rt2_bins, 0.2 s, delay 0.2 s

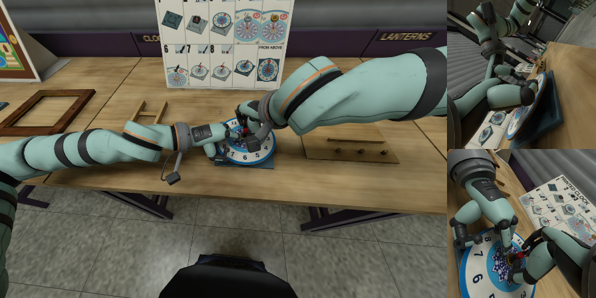R 514 -11 51, 7 4 -100, 85 52 8, 15, tips 14 20 90, 14 59 91, 6 37 62. L 494 24 29, 37 -47 -80, -23 79 -57, 0, tips 46 -40 57, 19 -58 106, 5 -34 53. Base. Camera 263 10 342, 55 8 -83, 10 -99 -4

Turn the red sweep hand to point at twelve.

0 129 127 133 128 128 128 206 128 128 128 128 128 128 128 128 128 128 128 128 128 128 128 255 128 128 128 128 129 128 128 128 128 128 128 128
